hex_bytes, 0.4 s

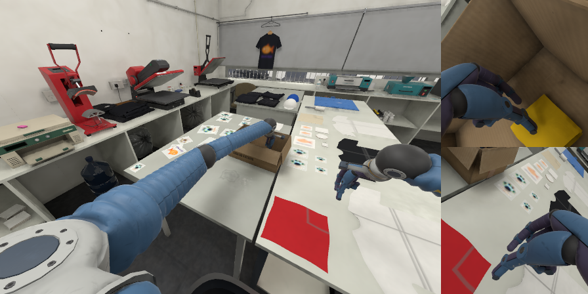R 439 446 370, -12 99 -4, 41 8 91, 17, tips 17 18 144, 15 67 142, 6 33 80, -9 31 70. L 338 604 870, -10 98 -14, -54 -18 -82, 19, tips 16 -17 145, 15 -67 142, 6 -34 80, -9 -32 70. Camera 648, -1 54 84, 100 1 0

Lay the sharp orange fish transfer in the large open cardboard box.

7FE7FF800800800801D778008008008008008008008008008008008008019145FE95E7FC7FED38800800800800800800800800800800800800
